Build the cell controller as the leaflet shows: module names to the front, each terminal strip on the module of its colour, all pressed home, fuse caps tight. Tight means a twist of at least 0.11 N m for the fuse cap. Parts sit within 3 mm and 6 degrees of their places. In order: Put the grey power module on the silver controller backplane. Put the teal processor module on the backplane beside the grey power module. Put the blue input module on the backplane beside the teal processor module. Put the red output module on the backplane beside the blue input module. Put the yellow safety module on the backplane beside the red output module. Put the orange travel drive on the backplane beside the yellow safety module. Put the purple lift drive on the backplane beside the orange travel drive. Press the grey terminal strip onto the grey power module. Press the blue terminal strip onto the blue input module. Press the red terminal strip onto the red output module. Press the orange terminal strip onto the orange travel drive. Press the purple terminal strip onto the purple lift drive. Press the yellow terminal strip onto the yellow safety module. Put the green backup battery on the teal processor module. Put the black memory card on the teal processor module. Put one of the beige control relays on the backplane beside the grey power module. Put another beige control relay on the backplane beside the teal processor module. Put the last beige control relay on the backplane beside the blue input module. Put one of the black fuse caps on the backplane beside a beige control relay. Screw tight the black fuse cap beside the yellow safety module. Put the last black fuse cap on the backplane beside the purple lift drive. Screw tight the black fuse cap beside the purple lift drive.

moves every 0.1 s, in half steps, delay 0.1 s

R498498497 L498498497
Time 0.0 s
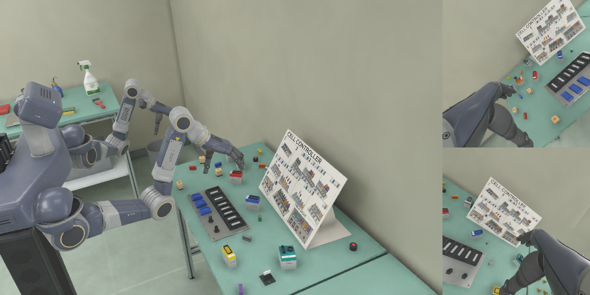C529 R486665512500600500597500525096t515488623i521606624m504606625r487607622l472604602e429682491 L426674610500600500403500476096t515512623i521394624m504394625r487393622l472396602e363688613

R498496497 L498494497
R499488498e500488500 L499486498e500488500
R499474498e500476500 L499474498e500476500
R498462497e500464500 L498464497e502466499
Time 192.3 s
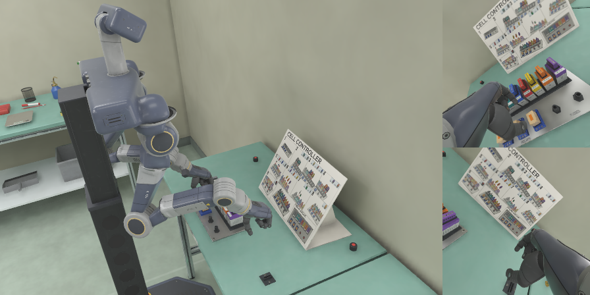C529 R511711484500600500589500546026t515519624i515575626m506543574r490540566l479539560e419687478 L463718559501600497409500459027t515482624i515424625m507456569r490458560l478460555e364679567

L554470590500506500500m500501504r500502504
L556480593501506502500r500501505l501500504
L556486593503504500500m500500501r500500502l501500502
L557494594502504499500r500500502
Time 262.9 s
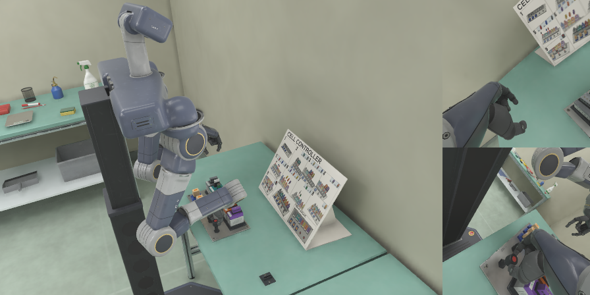C529 R472732523501599514432491573011t514528624i515563626m506545563r490543556l478542551e435682451 L470710622500600500405500469024t515481624i515427625m507457574r490460566l479461559e410688555

hold
hold
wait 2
R500502500
R500506500
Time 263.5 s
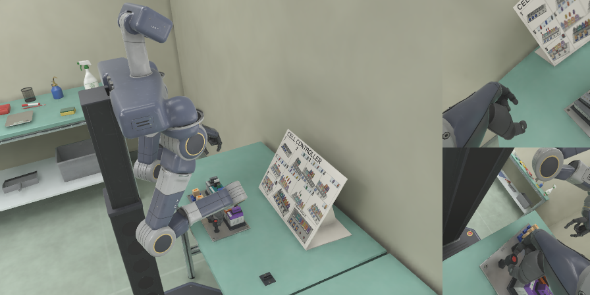C529 R473732523501599514432490572011t514528624i515563626m506545563r490543556l478542551e435682451 L470710622500600500405500469024t515481624i515427625m507457574r490460566l479461559e410688555

R499508498
R499510498
R499510498
hold
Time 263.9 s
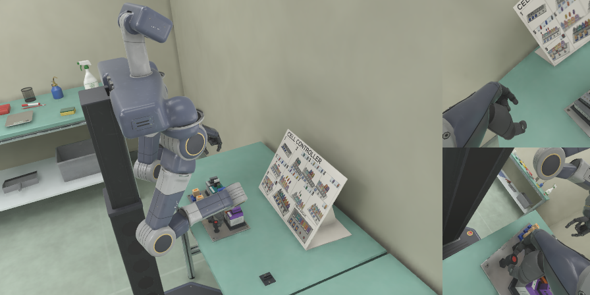C529 R473734523501599514432490572011t514528624i515562625m506545563r490543556l478542551e435682451 L470710622500600500405500469024t515481624i515427625m507457574r490460566l479461559e410688555

Rt502510498i501492498
Rt503512497i502490497
Rt503514496i502488496
Rt502511497i501490497
Rt500504499i500497499
Rt500499500i500501500
R497500500t500498500i500503500
Rt500497500i500504500
Rt501496500i500504500
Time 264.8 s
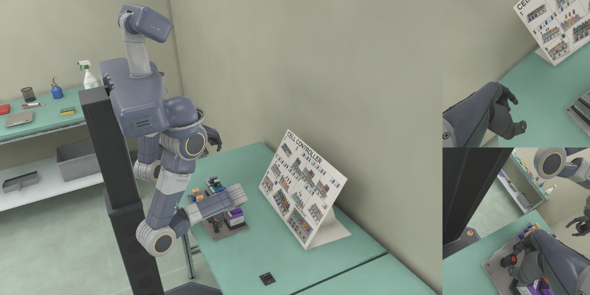C529 R473734523501599514432490572014t514526624i515564625m506545563r490543556l478542551e435682451 L470710622500600500405500469024t515481624i515427625m507457574r490460566l479461559e410688555

Rt501490500i500510500m500499505r500498503l501498503
Rt501493500m500500504r500499503l500499503
Rt501497500m500498508r500498506l501498505
Rm500499506
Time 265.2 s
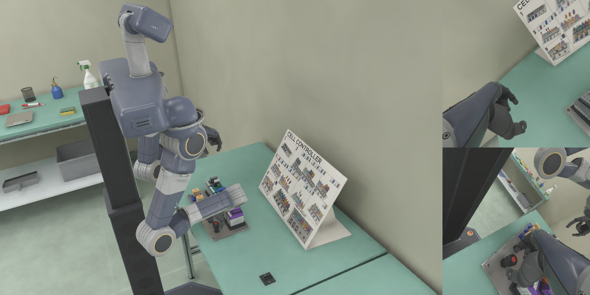C529 R472734523501599514432490572026t515518624i515573625m506545567r490542558l478541553e435682451 L470710622500600500405500469024t515481624i515427625m507457574r490460566l479461559e410688555

Rm500499505l500500503
R499498498r500500502l500500502
R499494498m500500501r500500502
R500470500498502501500m500500501r500500502l501500501
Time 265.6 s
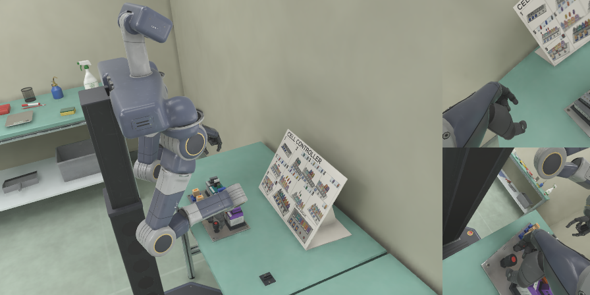C529 R472734523501599514432490572026t515519624i515575625m506543573r490541563l478540558e435682451 L470710622500600500405500469024t515481624i515427625m507457574r490460566l479461559e410688555

R502452499493506500500r500500502l501500501
R500468500483512500500
R497500500475514503500
R497530500482510503500l500499501
